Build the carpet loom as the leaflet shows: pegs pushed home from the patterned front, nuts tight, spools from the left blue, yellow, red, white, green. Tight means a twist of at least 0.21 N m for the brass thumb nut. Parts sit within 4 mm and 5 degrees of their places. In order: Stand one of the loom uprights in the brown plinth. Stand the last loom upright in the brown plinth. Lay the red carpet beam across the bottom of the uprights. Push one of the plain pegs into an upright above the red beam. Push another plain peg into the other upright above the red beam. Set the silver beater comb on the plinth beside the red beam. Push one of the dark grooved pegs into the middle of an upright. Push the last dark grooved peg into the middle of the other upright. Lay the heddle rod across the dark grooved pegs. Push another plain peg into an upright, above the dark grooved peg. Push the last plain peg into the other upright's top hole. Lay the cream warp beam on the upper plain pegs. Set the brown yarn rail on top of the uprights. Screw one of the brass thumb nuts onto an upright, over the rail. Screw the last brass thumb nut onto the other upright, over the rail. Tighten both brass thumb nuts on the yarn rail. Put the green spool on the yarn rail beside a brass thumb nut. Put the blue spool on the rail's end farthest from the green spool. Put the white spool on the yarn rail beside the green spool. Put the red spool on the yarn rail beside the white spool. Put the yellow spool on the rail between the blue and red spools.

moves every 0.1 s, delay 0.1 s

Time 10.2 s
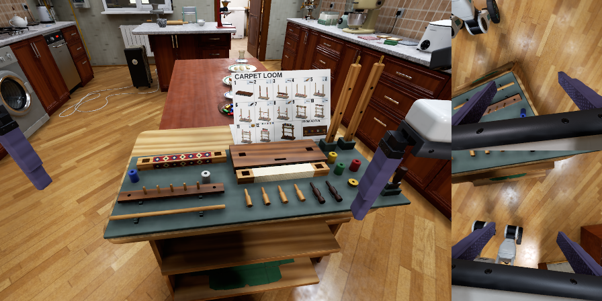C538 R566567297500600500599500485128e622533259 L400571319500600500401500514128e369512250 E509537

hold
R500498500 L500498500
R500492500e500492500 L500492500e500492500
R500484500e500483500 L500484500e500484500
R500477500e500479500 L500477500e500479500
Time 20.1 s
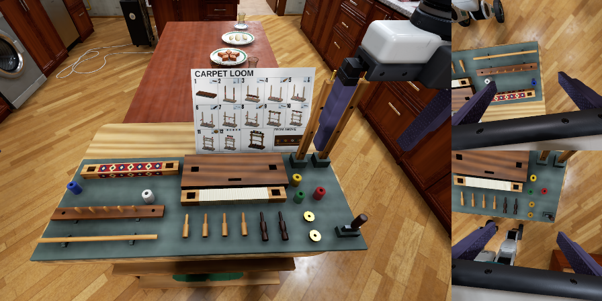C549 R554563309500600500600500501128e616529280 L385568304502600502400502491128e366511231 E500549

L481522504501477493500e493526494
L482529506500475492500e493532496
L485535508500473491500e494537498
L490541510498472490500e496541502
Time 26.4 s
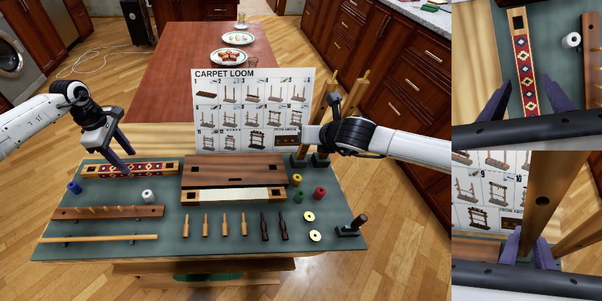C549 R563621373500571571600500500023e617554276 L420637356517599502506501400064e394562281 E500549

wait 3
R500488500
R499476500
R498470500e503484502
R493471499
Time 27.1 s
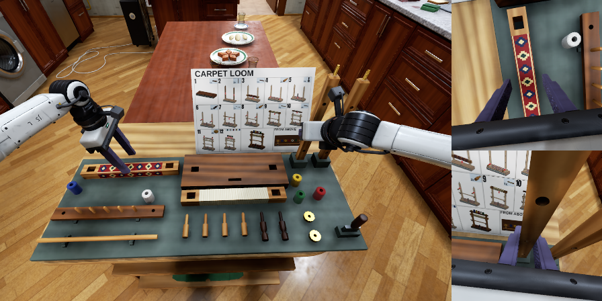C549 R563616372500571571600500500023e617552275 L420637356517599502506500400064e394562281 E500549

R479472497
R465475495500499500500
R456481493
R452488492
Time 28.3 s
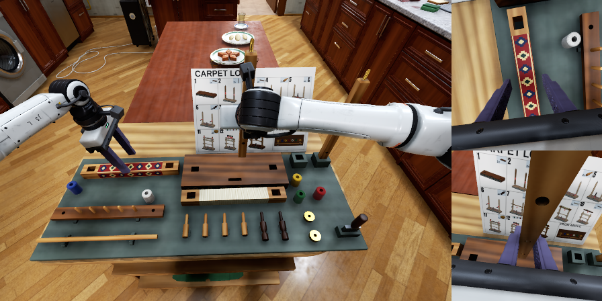C549 R509600364498571571600500502023e583550299 L420636356517599502506501400064e394562281 E500549

R450507493
R451508494501498500500
R455508494
R462508494500499501500
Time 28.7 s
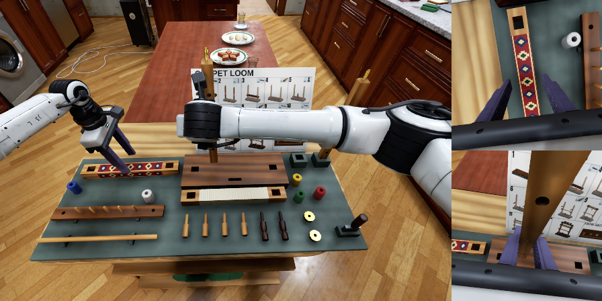C549 R487604361498571571600499503023e562552302 L420636356517599502506500400064e394562281 E500549

R473508495
R482507497e483495499
R491504499e492494500
Re498495501
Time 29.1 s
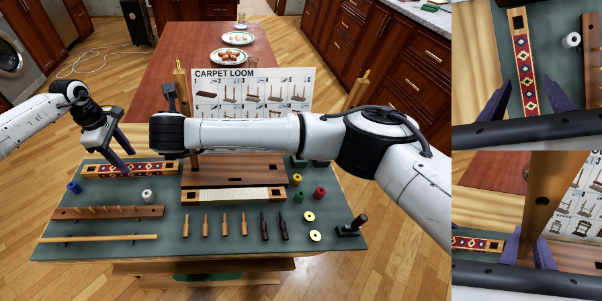C549 R474608359497571571600500504023e550553301 L420636356517599502506500400064e394562281 E500549

L500500500
hold
hold
hold
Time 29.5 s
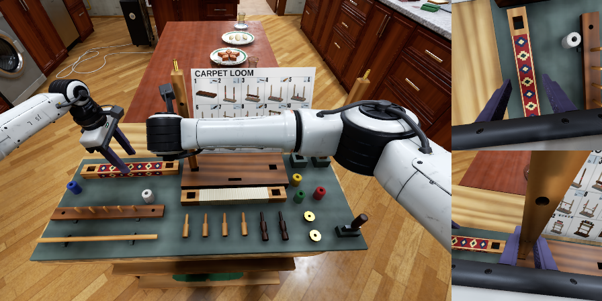C549 R473608359497571571600500504023e549551301 L420636356517599502506501400064e394562281 E500549

R501504499
R501509499
R501510500
R500509500
R499508500
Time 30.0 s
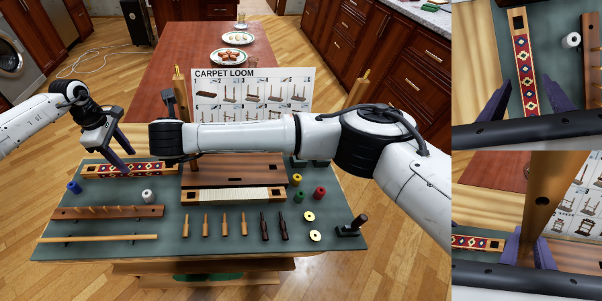C549 R473611359497570571600500504023e549553301 L420636356517599502506501400064e394562281 E500549

R499507500
R500504499
hold
hold
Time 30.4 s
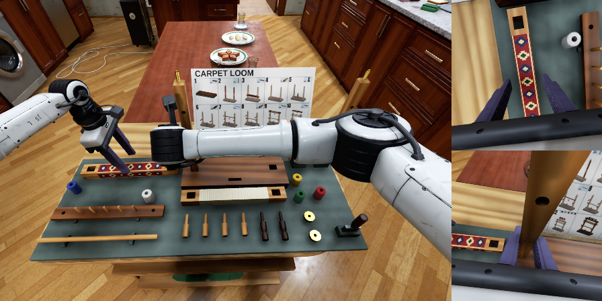C549 R473614359497570571600500504023e549554300 L420636356517599502506500400064e394562281 E500549

R500506499
R500512499
R499512499e496498500
R499508499499500500525e496494501
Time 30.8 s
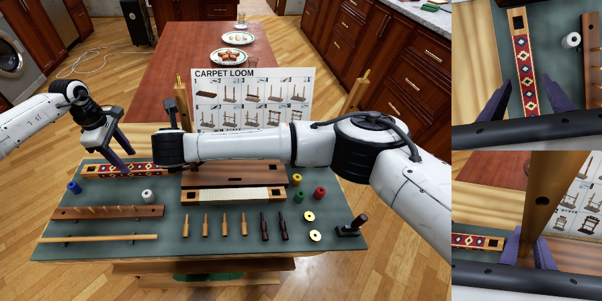C549 R473616359497570571600500504023e548555300 L420636356517599502506500400064e394562281 E500549

R500504499
hold
hold
hold
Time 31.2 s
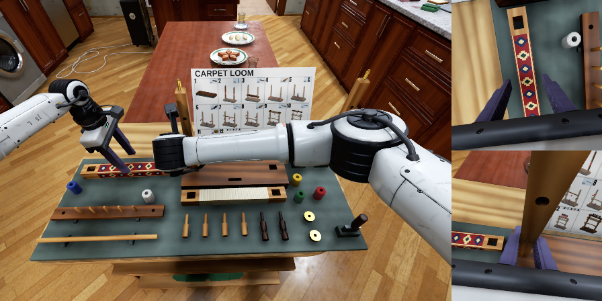C549 R473618359497570571600500504023e547554300 L420636356517599502506500400064e394562281 E500549

hold
R500499498
R500496488
R500492477
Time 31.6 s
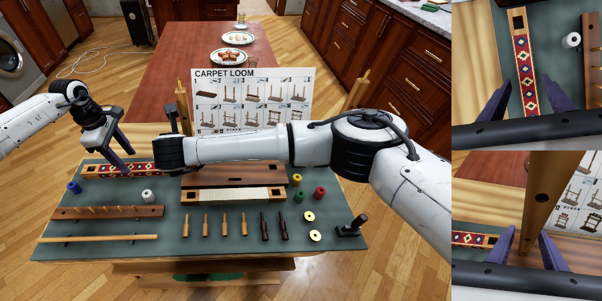C549 R473618358497571571600500504048e547554300 L420636356517599502506500400064e394562281 E500549

R501490471
R503490469
R510491471
R520493476
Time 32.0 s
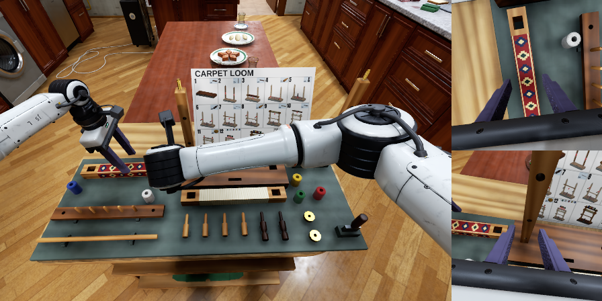C549 R474614346496570571600500504048e550552301 L420636356517599502506500400064e394562281 E500549

R536497483
R548500490500501500505e544500500
R552502495e549500497
R553503498e550497494
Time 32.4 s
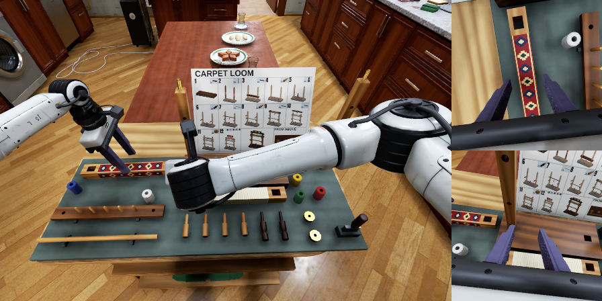C549 R488613338496570571600501504048e563551302 L420636356517599502506500400064e394562281 E500549

R553503501500500499500
R553504504
R553504506
R553504507500501500503
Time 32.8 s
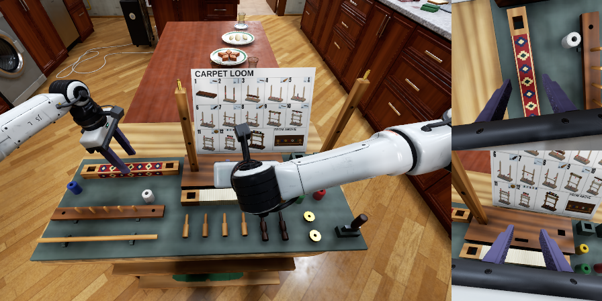C549 R511614338496570571600500505053e586549298 L420636356517599502506500400064e394562281 E500549

R553506509
R553507511
R553506511
R553505511499500499504
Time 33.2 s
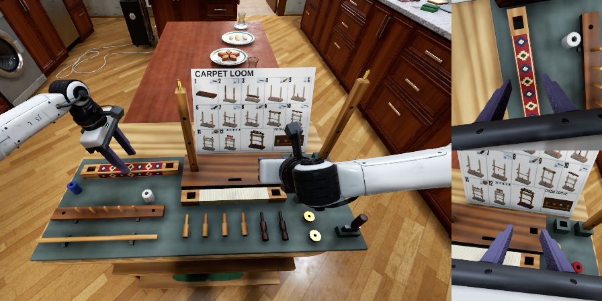C549 R535616343497570571600501504056e608546286 L420636356517599502506501400064e394562281 E500549

R552505512
R551505513500500500500
R551505513
R551503514
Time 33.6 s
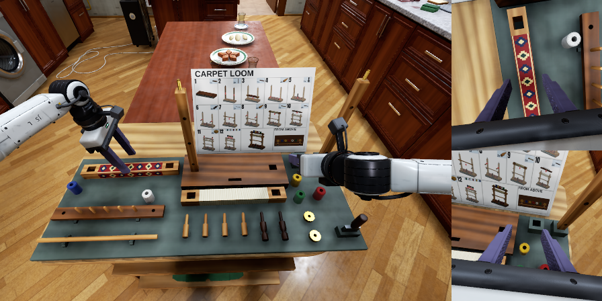C549 R558619348497571571600500504060e623542271 L420636356517599502506501400064e394562281 E500549

R546502515
R539502515
R529502512
R519502509
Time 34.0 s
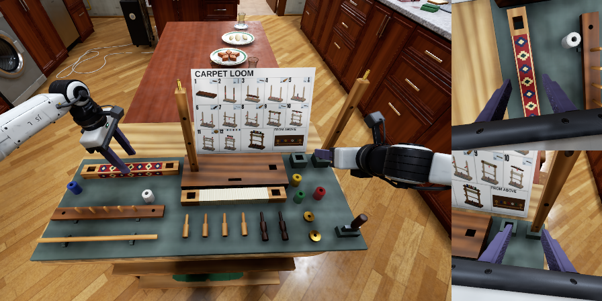C549 R578620355497571571600500504060e630540261 L420636356517599502506501400064e394562281 E500549

R510501504
R503500501
hold
hold
